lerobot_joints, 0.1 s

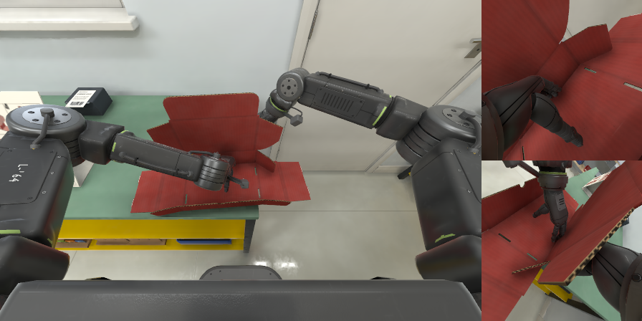R joints 82 33 -87 90 98 -69 -38, 515 -72 869, 0 -21 -98, -3 98 -21, 81, tips 15 24 105, 15 118 85, 4 129 86, -15 122 82, -32 104 71. L joints 84 30 -114 123 31 -73 100, 436 37 784, 0 0 -100, -99 17 0, 81, tips 13 11 103, 18 -89 104, 3 -87 106, -10 -90 102, -24 -88 86. Torso joints 648. Base. Head 0 54. Camera 127 0 1308, 58 0 -81, 0 -100 0
{"right_j1.pos": 81.9, "right_j2.pos": 33.5, "right_j3.pos": -86.5, "right_j4.pos": 89.6, "right_j5.pos": 98.5, "right_j6.pos": -68.8, "right_j7.pos": -38.4, "right_grip.pos": 100, "right_thumb_x.pos": 15.1, "right_thumb_y.pos": 24.3, "right_thumb_z.pos": 105.2, "right_index_x.pos": 15.2, "right_index_y.pos": 117.6, "right_index_z.pos": 84.7, "right_middle_x.pos": 3.9, "right_middle_y.pos": 129.0, "right_middle_z.pos": 85.8, "right_ring_x.pos": -15.1, "right_ring_y.pos": 122.1, "right_ring_z.pos": 81.5, "right_little_x.pos": -31.9, "right_little_y.pos": 103.8, "right_little_z.pos": 71.4, "left_j1.pos": 84.4, "left_j2.pos": 29.6, "left_j3.pos": -114.3, "left_j4.pos": 122.6, "left_j5.pos": 31.2, "left_j6.pos": -73.0, "left_j7.pos": 100.3, "left_grip.pos": 100, "left_thumb_x.pos": 12.8, "left_thumb_y.pos": 10.7, "left_thumb_z.pos": 103.2, "left_index_x.pos": 17.7, "left_index_y.pos": -89.1, "left_index_z.pos": 104.2, "left_middle_x.pos": 3.1, "left_middle_y.pos": -86.9, "left_middle_z.pos": 106.3, "left_ring_x.pos": -10.4, "left_ring_y.pos": -89.7, "left_ring_z.pos": 102.3, "left_little_x.pos": -23.5, "left_little_y.pos": -87.8, "left_little_z.pos": 85.8, "t1.pos": 648.4, "forward.pos": 0.0, "left.pos": 0.0, "turn_left.pos": 0.0, "pan.pos": -0.1, "tilt.pos": 54.4}

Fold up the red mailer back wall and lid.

{"right_j1.pos": 81.9, "right_j2.pos": 33.5, "right_j3.pos": -86.6, "right_j4.pos": 89.7, "right_j5.pos": 98.3, "right_j6.pos": -68.7, "right_j7.pos": -38.5, "right_grip.pos": 100, "right_thumb_x.pos": 14.7, "right_thumb_y.pos": 24.5, "right_thumb_z.pos": 105.2, "right_index_x.pos": 21.3, "right_index_y.pos": 120.1, "right_index_z.pos": 81.7, "right_middle_x.pos": 3.8, "right_middle_y.pos": 128.1, "right_middle_z.pos": 86.6, "right_ring_x.pos": -15.2, "right_ring_y.pos": 122.0, "right_ring_z.pos": 81.6, "right_little_x.pos": -31.7, "right_little_y.pos": 103.8, "right_little_z.pos": 71.5, "left_j1.pos": 84.4, "left_j2.pos": 30.1, "left_j3.pos": -114.4, "left_j4.pos": 122.9, "left_j5.pos": 31.2, "left_j6.pos": -73.0, "left_j7.pos": 100.2, "left_grip.pos": 100, "left_thumb_x.pos": 12.7, "left_thumb_y.pos": 9.9, "left_thumb_z.pos": 103.3, "left_index_x.pos": 17.7, "left_index_y.pos": -89.1, "left_index_z.pos": 104.2, "left_middle_x.pos": 3.6, "left_middle_y.pos": -89.4, "left_middle_z.pos": 105.4, "left_ring_x.pos": -10.6, "left_ring_y.pos": -90.1, "left_ring_z.pos": 102.1, "left_little_x.pos": -23.7, "left_little_y.pos": -87.9, "left_little_z.pos": 85.7, "t1.pos": 648.5, "forward.pos": 0.2, "left.pos": -0.3, "turn_left.pos": 0.0, "pan.pos": -0.2, "tilt.pos": 54.3}
